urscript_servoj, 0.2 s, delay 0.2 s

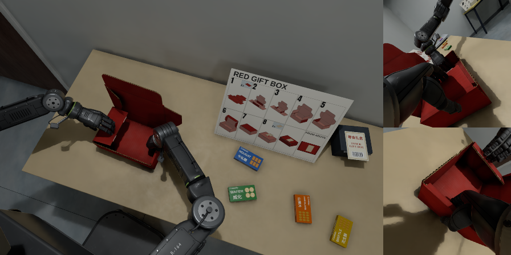R joints 74 21 -88 80 88 -69 -42, 509 -23 23, 5 -30 -95, -14 94 -31, 5, tips 14 33 102, 18 50 105, 3 51 105, -10 50 101, -23 49 91. L joints 50 67 -59 106 115 -53 -58, 458 201 91, 5 -24 -97, -20 95 -24, 65, tips 13 -1 105, 18 -79 105, 4 -78 105, -10 -79 102, -23 -80 90. Torso joints 662. Base. Camera 287 -288 1027, 34 19 -92, 48 -88 0
servoj([1.2888, 0.3718, -1.5365, 1.4040, 1.5383, -1.2008, -0.7306]) # right
rq_move(239) # right
set_thumb([0.014, 0.033, 0.102]) # right
set_index([0.018, 0.050, 0.105]) # right
set_middle([0.003, 0.051, 0.105]) # right
set_ring([-0.010, 0.050, 0.101]) # right
set_little([-0.023, 0.049, 0.091]) # right
servoj([0.8682, 1.1682, -1.0344, 1.8542, 2.0070, -0.9260, -1.0079]) # left
rq_move(50) # left
set_thumb([0.013, -0.001, 0.105]) # left
set_index([0.018, -0.079, 0.105]) # left
set_middle([0.004, -0.078, 0.105]) # left
set_ring([-0.010, -0.079, 0.102]) # left
set_little([-0.023, -0.080, 0.090]) # left
set_torso([0.662])
set_base([0.000, 0.000, 0.0000])

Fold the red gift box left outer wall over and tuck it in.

servoj([1.2874, 0.3605, -1.5497, 1.3937, 1.5231, -1.2023, -0.7195]) # right
rq_move(255) # right
set_thumb([0.017, 0.061, 0.085]) # right
set_index([0.018, 0.038, 0.101]) # right
set_middle([0.004, 0.042, 0.101]) # right
set_ring([-0.010, 0.047, 0.100]) # right
servoj([0.8644, 1.1552, -1.0402, 1.8423, 1.9993, -0.9306, -1.0149]) # left
rq_move(49) # left
set_middle([0.003, -0.077, 0.106]) # left
set_little([-0.024, -0.080, 0.090]) # left
set_base([0.000, 0.000, 0.0002])
